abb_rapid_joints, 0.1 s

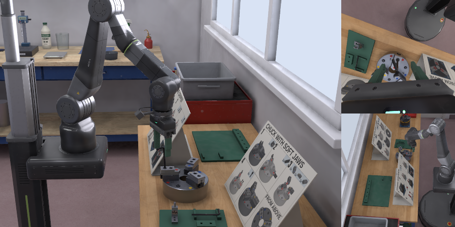R joints 29 29 98 0 53 -55, 399 -263 177, 0 0 -100, -43 90 0, 70. Torso joints 525. Base. Camera 332 -1647 805, 6 94 -33, 100 -6 1
MoveAbsJ [29.1,28.7,97.9,0.2,53.1,-54.5], vmax, fine, tool0;
g_MoveTo 70.3;
Set_torso [524.8];
Set_base [0.0,0.0,0.0];

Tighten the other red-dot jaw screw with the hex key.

MoveAbsJ [29.1,28.9,97.6,0.2,53.1,-54.5], vmax, fine, tool0;
Set_base [0.0,0.1,0.0];
